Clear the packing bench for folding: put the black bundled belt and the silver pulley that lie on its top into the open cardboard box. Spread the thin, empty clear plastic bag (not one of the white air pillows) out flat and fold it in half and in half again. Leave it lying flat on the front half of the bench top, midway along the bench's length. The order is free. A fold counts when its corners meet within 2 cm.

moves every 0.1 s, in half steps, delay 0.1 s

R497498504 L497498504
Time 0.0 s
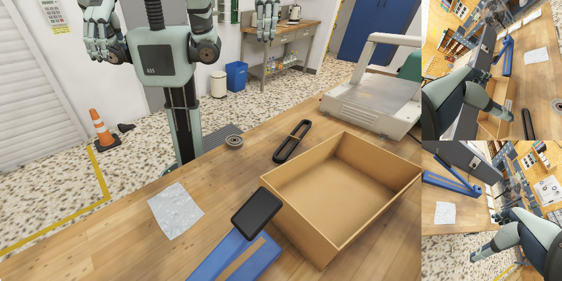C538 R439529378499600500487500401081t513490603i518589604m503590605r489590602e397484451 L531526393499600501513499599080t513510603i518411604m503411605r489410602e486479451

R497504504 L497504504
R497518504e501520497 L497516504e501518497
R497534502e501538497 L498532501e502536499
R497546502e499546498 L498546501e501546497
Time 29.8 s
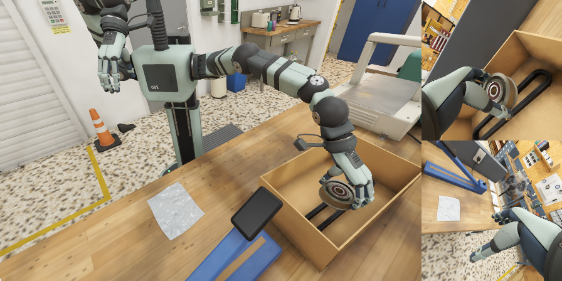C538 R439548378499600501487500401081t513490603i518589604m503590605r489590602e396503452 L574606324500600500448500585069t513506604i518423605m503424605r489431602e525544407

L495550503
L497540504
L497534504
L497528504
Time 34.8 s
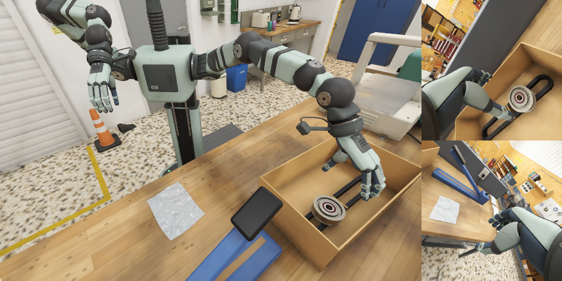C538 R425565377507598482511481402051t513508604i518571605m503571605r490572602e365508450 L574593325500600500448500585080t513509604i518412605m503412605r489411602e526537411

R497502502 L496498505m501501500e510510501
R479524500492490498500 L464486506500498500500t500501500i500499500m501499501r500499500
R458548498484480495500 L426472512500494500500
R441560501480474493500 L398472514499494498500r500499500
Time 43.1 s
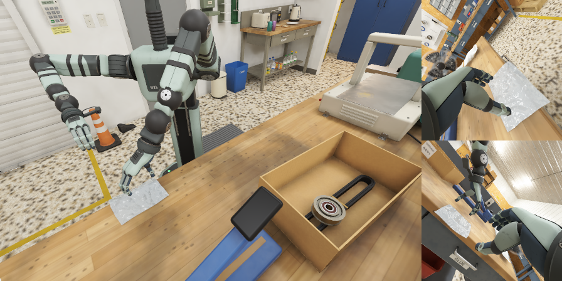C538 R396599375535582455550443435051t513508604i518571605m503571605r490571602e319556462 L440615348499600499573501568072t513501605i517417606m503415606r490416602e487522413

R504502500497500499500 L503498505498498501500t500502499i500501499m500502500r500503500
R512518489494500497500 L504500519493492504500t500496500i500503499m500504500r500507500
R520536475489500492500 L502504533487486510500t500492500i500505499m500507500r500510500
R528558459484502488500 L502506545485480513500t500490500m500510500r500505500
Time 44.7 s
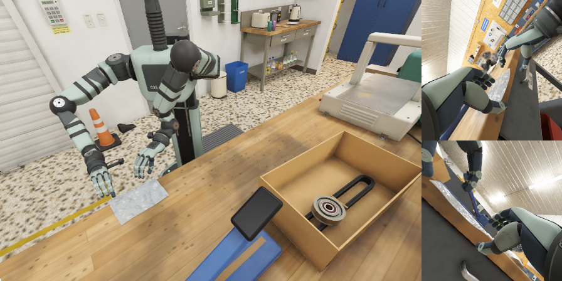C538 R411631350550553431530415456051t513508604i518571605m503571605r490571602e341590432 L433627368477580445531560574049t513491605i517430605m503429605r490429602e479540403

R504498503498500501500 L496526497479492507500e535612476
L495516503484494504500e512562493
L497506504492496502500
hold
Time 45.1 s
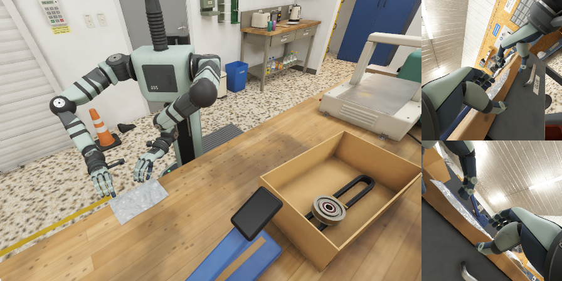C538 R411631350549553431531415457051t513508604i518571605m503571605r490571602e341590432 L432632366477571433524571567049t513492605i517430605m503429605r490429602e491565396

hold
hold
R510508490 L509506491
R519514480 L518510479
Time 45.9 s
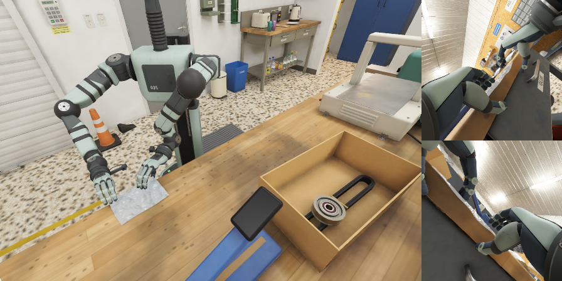C538 R415634344549553431531415457051t513508604i518571605m503571605r490571602e346593429 L436634360477571433524571567049t513492605i517430605m503429605r490429602e482558398

R509492492t500505500i500495500m500495500r500495500 L511490491t500495500i500505500m500505500r500505500
R503486501m500495500 L506484503m500505500
R500482504t500505500i500495500m500495500r500495500 L505482509t500495500i500505500m500505500r500505500
R498482505t500504500i500495500m500495500r500495500 L504482507t499496500i500505500m500505500r500505500
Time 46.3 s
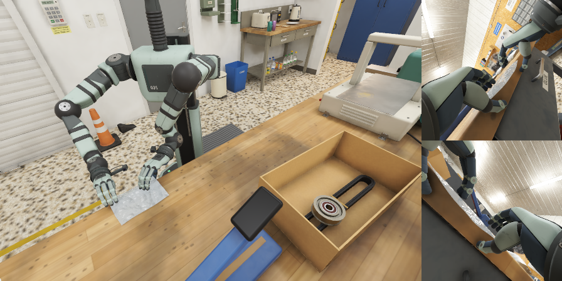C538 R417632343549553431531415457042t513512604i518567605m503567605r490567602e348593427 L438632358477571433524571567041t513488605i517434605m503434605r490433602e479554399

R497480504t500504500i500495500m500495500r500495500 L502482508t499496500i500505500m500505500r500505500
R499482503t500504500i500495500m500495500r500495500 L502480508t499496500i500505500m500505500r500505500
R500482504t500504500i500494500m500495500r500495500 L504480507t500496500i500506500m500505500r500506500
R500482504t500504500i500494500m500495500r500495500 L502482508t500495500i500506500m500505500r500506500
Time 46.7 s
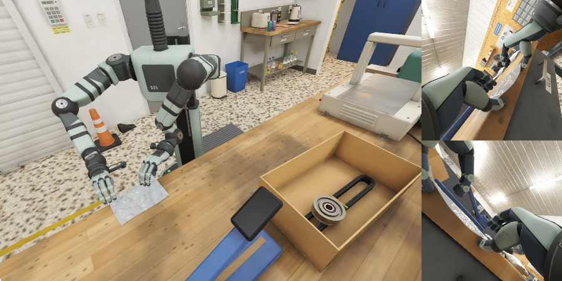C538 R416628343549553431531415457032t513516605i518561605m503561605r490561602e346590428 L439628359477571433524571567031t513484605i517440605m504440605r490439602e483552399

R500490504t500504500i500494500m500495500r500495500 L502490508t500495500i500506500m500505500r500506500
R500500504t500504500i500494500m500495500r500495500 L504500507t500495500i500506500m500505500r500506500
R498504505t500504500i500494500m500495500r500495500 L502504508t500495500i500506500m500505500r500506500
R498504505t500505500i500494500m500495500r500495500 L502504508t499494500i500506500m500505500r500506500
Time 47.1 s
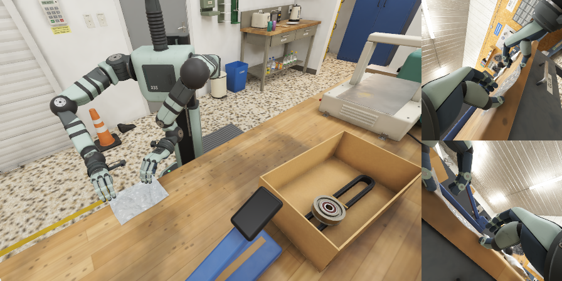C538 R416627344549553431531415457021t513521605i518553606m504554605r490555602e345588428 L439627360477571433524571567019t513479605i517447606m504446605r490446603e485551399

R500504504t500505500i500494500m500495500r500495500 L504504507t499495500i500506500m500505500r500506500
R500504504t500505500i500494500m500495500r500495500 L504504507t499494500i500506500m500505500r500506500
R499504503t499505500i500494500m500495500r500495500 L503504505t499494500i500506500m500505500r500506500
R499504503t499505500i500493499m500494500r500494500 L503504505t499494500i500507499m500506500r500506499
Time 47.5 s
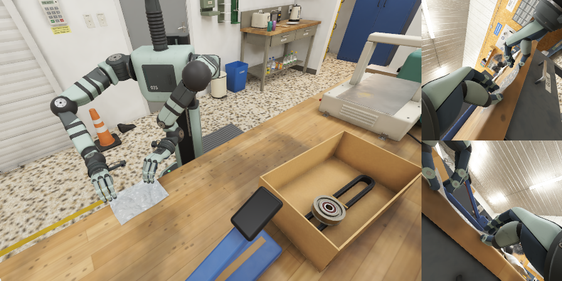C538 R416628344549553431531415457009t513526605i518546606m504548606r490549602e345589428 L440628361477571433524571567007t513472605i517454606m504452606r490454603e487553398

Rt500505500i500493498m500494500r500494500 L503502505t499493499i500507498m500506499r500506499
R502502503t500505500i500494498m500494500r500494500 L503502505t499492499m500506499r500505500
Rt500506500m500494500r500494500 Lt499492499m500506499
Lt499497499i500502500m500505500r500502500
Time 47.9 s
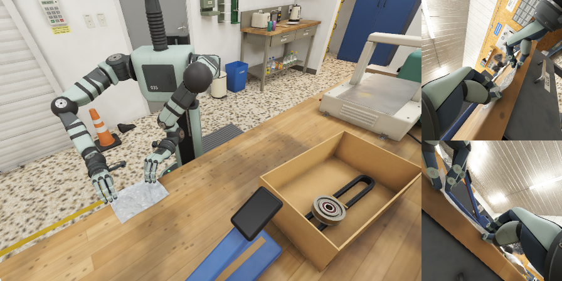C538 R415629345549553431531415457001t512529605i518542605m503543606r490542603e345590428 L440628362477571433524571567000t514469606i518457606m503457606r490460602e487554398

Rt501510497m500496498 Lt499491497i499506498m500502499
Rt501516494i499491496m500494496 L501500502t500486496i499510497m500503498
Rt502521493i498488495m501493496 Lt500487496i499507497
Lt500487496
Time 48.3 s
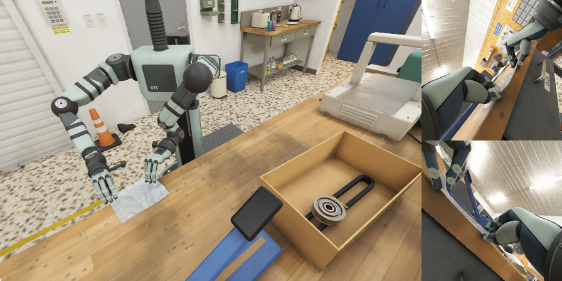C538 R416629345549553431531415457000t512529606i519542606m502541606r490539603e345590428 L440628362477571433524571567000t514469606i518457606m503458606r489462602e487554398

Rt502520493 Lt500486495i499509497
Lt500488496i499508497
R500494500 L499496503t500486495i499510496m501504498
R497476504505500504500 L495478507506506499500t500484495i499510496
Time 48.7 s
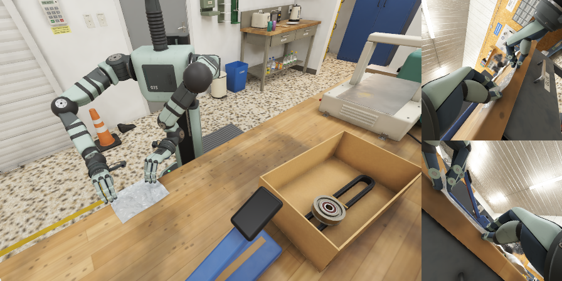C538 R416629345549553431531415457000t512530606i517543606m504542607r490539603e345590428 L440628362477571433524571567000t514469606i518456606m503459606r489462602e487554398

R494456510510500506500 L492458514511510496500t500483494i499511496
R489442518514500508500 L488442520515508494500t500485495i499510496
R487436521516500512500e462434522 L488438520518506492500t499489496i498508497m500503498
R488434520519500514500e465426524 L490440519524502489500t499487496i498508497e422374622
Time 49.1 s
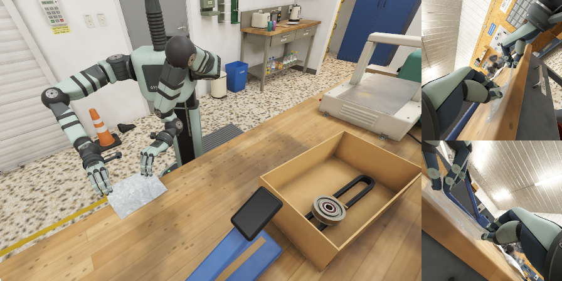C538 R414620347546561436535421450000t512530606i517543606m504542607r490539603e340580430 L438620364475577442529564571000t514469606i519457606m504458606r490462602e476537406

R487440519523500517500 L488446520525500488500t500484495i498509497m500504498e512406578
R502472503520500516500 L499478507518502492500t500483494i499510496e557458512
R518510483516500512500 L518514483506502499500t500481494m501505498e548506471
R529522461516500512500 L532528459498500501500t500481493i498512495
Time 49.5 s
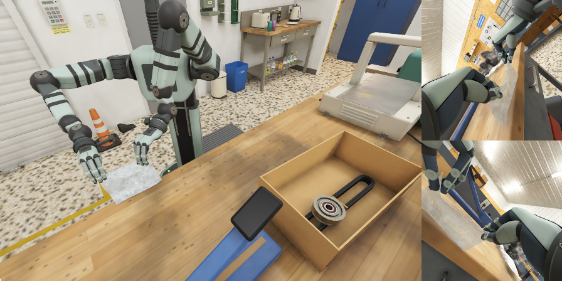C538 R412612349539574445543433440000t512530606i517543606m504542607r490539603e335566434 L437612366480586453534551579000t514468606i519456606m503459606r490462602e471517422

R536514450519500513500 L537518452495500503500t500480493
R541502447516500512500 L542506451495498503500i497513495m500506497
R547500448512500509500 L546504451497496502500
R547504448 L545506449498494501500
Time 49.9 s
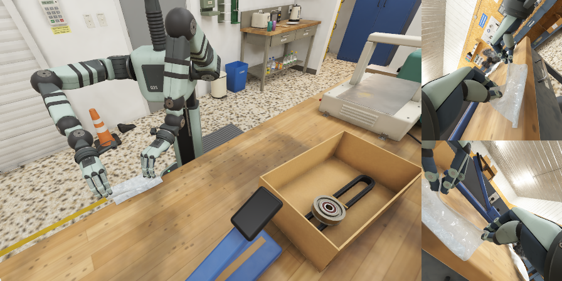C538 R420615338533583455548444433000t512530606i517542606m504542607r490539603e345562425 L444616355479584451532553578000t514468606i518455606m504459606r490462602e477521416

R544506448502500503500 L544508448500494500500
R536506454501500502500 L536506454502494499500t500484495i499511496m501504498
R531502464 L529504465502494499500t500489496i500509497m500503498
R517500481 L517500481
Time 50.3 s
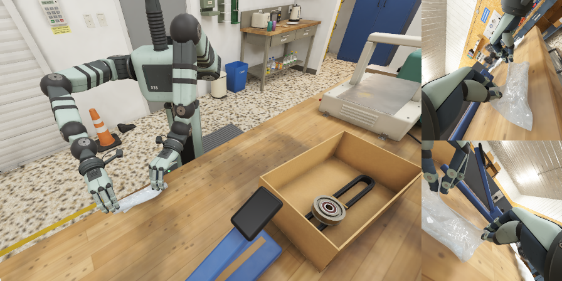C538 R429617327531585457549447431000t512530606i517542606m504542607r490539603e358563417 L453618345482585450529553580000t513468606i517456606m504459606r490462602e480524413

L507498496
R499498503
Lm501503499
hold
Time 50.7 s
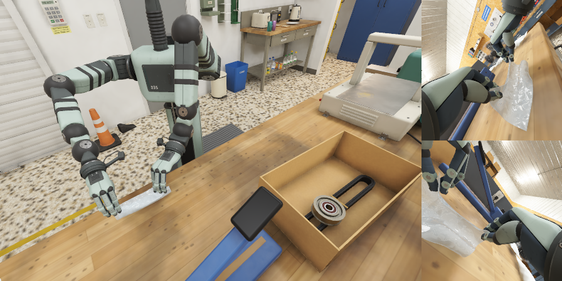C538 R430617326531585457549447431000t512530606i517542606m504542607r490539603e362564416 L455618343482585450528553580000t514469606i519456606m503459605r490462602e481525412

hold
hold
R499498503
L499498503
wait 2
R505498493 L509500492
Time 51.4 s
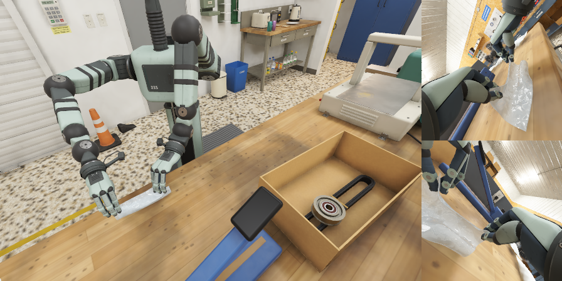C538 R430617326531585457549447431000t512530606i517542606m504542607r490539603e362564416 L454618343482585450528553580000t514469606i519457606m503459606r490462602e481525412

R513498486 L517498481
R517498481 L520498478
R515498482 L519498480
R514498485
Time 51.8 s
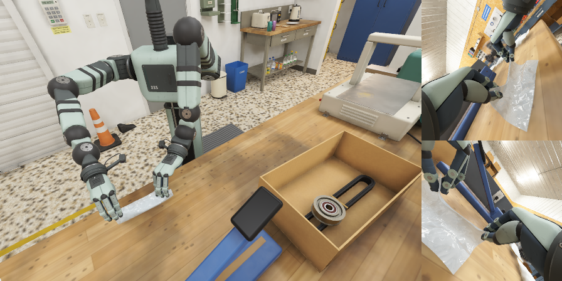C538 R433617322531585457549447431000t512530606i517542606m504542607r490539603e366565414 L457618339482585450528553580000t514469606i519457606m503459606r490462602e482526411

R513498486 L503498498
R507498492500502500500
hold
L500498504
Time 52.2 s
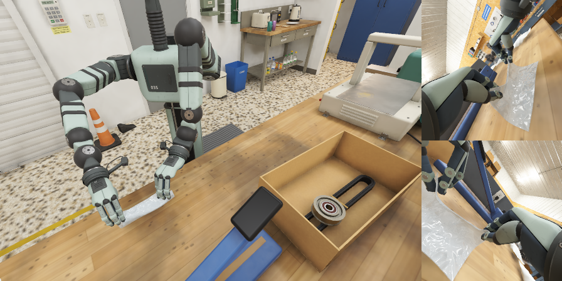C538 R435617319531585457549447431000t512530606i517542606m504542607r490539603e370567413 L458618338482585450528553580000t514469606i519457606m503459606r490462602e483527410

hold
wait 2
R495502512494500497500 L499502507494500501500
R491508521486500492500 L499506514488500502500
R488514527481498486500 L497512520487500505500t499487496
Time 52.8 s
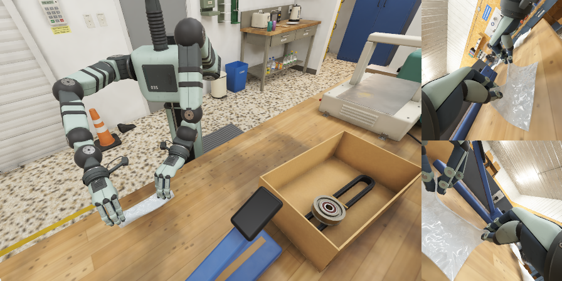C538 R435617320532584455548445432000t512530606i517542605m504542607r490539603e369567413 L458618338482584449528554579000t514469606i519457606m503459606r490462602e483527410

R488518532477498483500e464556513 L499512519482500505500
R489520534473500481500e469562518 L500514521481500506500
R491520533474502482500 L500516521481502506500
R493516529486506492500 L504516519489506504500
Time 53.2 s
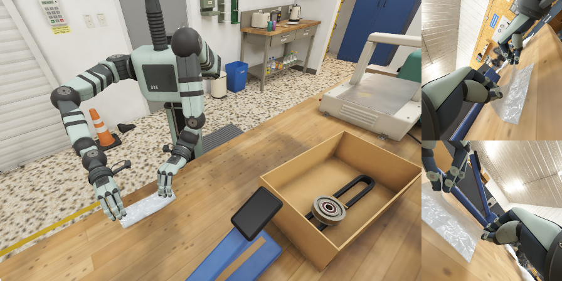C538 R433621326541571443541430442000t512530606i517542606m504542607r490539603e361576416 L458621342479576439525565572000t514469606i519457606m503459606r490462602e479533407

R499514526502510499500 L504512516497510502500e438544500
R500510521512512505500 L503510514503514498500e453540501
R503510517517512509500 L502508512507514496500
R504508511516512512500 L502506508506512499500
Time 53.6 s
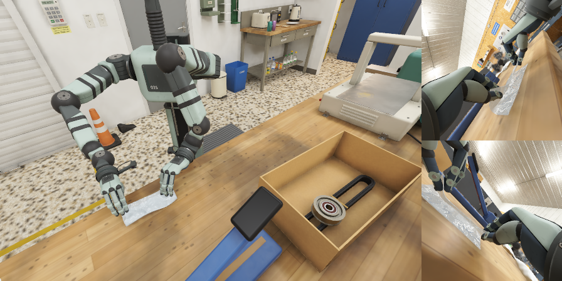C538 R432624331539569439536428441000t512530606i517542606m504542607r490539603e358579418 L458624345474574438529567568000t514469606i519457606m503459606r490462602e466542407

R503506510512510509500 L504506507506510499500e494524494
R503502505507506505500
L504500503500502500500
hold
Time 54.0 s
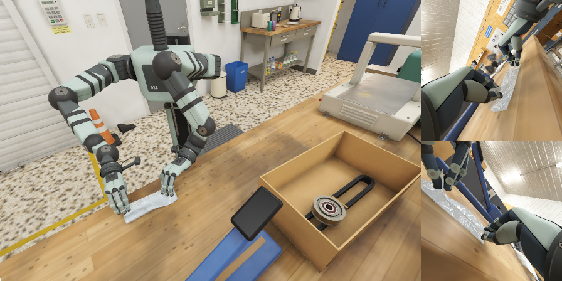C538 R432626332530576443535436432000t512530606i517542605m504542607r490539603e358575417 L459626346471577443535564569000t514469606i519457606m503459606r490462602e463547406

hold
hold
hold
L503498505
hold
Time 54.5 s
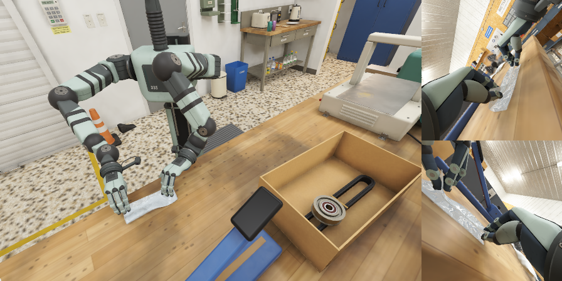C538 R432626332530577443535436432000t512530606i517542605m504542607r490539603e358575417 L459626346471576443535564568000t514469606i519457606m503459606r490462602e463547406

hold
hold
R504498507t502517494i500490496 L505498509t499489497i499507498
R509498511t502514496i500492497m500494497 L508498514t499490497m500502499e508506493
R510498510t501512496i500493497m500495497 L511498515e517504490
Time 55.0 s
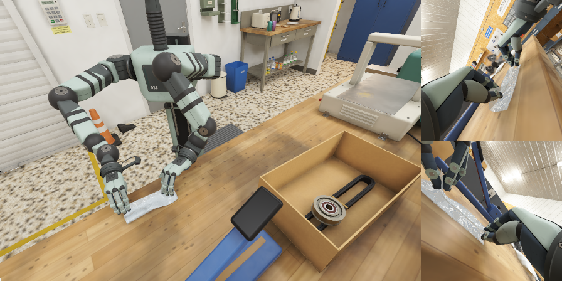C538 R432626333530577443535436432000t512530606i517542606m504541607r490539603e358575417 L459625346471577443535564568000t514469606i519457606m503459606r490462602e463548406

R509500509t501511497i500494498m500496498 L510498513i499506498e516504491
R507498505500496500500t501504498i501501500m499503499r499507501 L507498508500496500500t499498499i499497501m500494501r499492502e514492497
R503494501500492500500t501491499i501515501m499515500r499518501 L501496502500494500500t499513500i500481502m500482501r498479502e514478501
R501494497t500482499i500524500m500522500r498529501 L498494501t499524499i500472500m500474500r499469501e519476501
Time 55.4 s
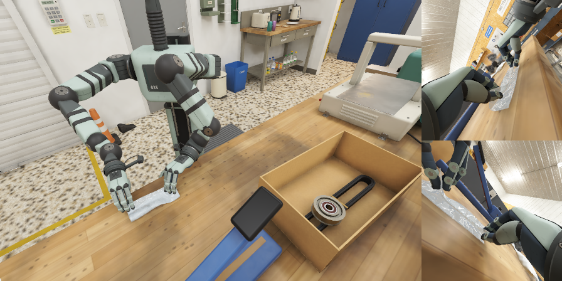C538 R434626334531577444536436432000t512529606i518543606m504542606r489540603e359575417 L461625348472577442534564569000t514469606i519457606m503458606r489460603e465548405

R501494497t500481499i499523499m500523499r501520499 L498494501502498499500t499524499i499476499m500474499r501474499e525476500
R503494501507500505500m500514499r502510498 L501496502507496496500i499484497m500484498e539454504
R503494501517500509500m500507499r501505498 L502496503515494494500t500511499m500492499r501493498e548434512
R503494501519500510500t500494500i500502500 L500496504520494491500t500510499
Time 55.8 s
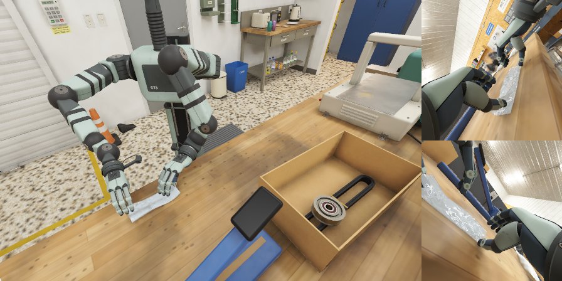C538 R434625333531578446539438432039t513515604i517566606m503566605r489565603e359573417 L460624347474578443533562571045t513488605i518430606m503429606r489430603e470541406

R502494499518500511500t500497500 L499496503520494491500t500509499
R500494500518500511500 L499496503520492491500t500507499
R500496500519500510500t500501500 L501496502520492491500
R501496497519502510500 L501496502520494491500
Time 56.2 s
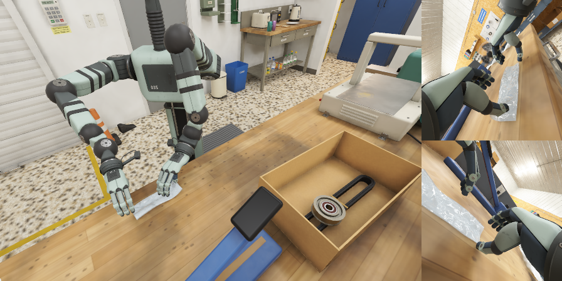C538 R435625333524587457543451424046t513510604i517568605m503568605r489568602e362567416 L460624348481587454533549581057t512496604i517427606m503427605r489427602e475529411

R503496498519500510500 L501496502520494491500t500498501
R502496499518500511500 L500496500518492492500t500496501e505482513
R502496499518500511500 L500496500519492494500e517484506
R502498499519500513500 L501498502521492493500
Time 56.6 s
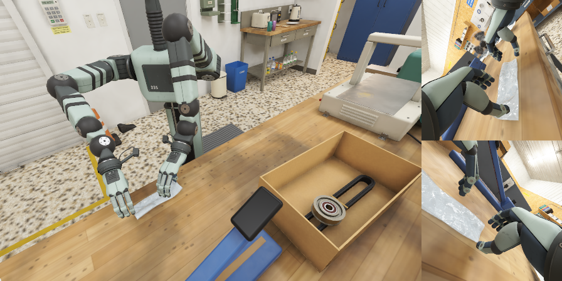C538 R435625333518594470546465418045t513511604i517568606m503568605r489568602e367563414 L460624349489594467531535589057t512497604i517427606m503427605r489427602e475523415

R503498501518500511500 L501498502519494494500
R499498503513500507500 L499498503511494496500
R498498505 L499498503503494498500
L499498503
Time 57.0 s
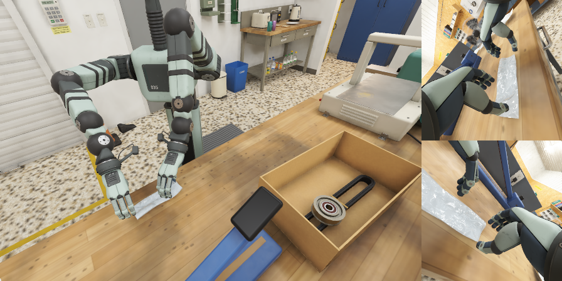C538 R435625333511598482548479415045t513511604i517568606m503568605r489568602e373559413 L460624349494598480527521594055t512495605i517427606m503427605r489427602e475521417

hold
L501498502500500500500
hold
Rt500499500i500501500m500501500r500501500 L499498503t500502500i500498500m500498500r500497500
R503498505500492500500 L500498509502500499500t500506500i500494500m500494500r500494500
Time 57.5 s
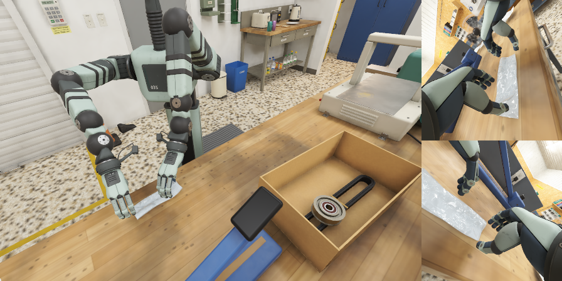C538 R434625333511598482548479415045t513511604i517568606m503568605r489568602e373559413 L460624349495598480526521594055t512495605i517427606m503427605r489427602e474521417

R509498509501482502500 L499498514t500507500i500493500m500493500r500493500
R513498511501478502500 L500498521502500499500
R514500513503476501500 L502500524
R514498513503476501500 L503500526502500499500
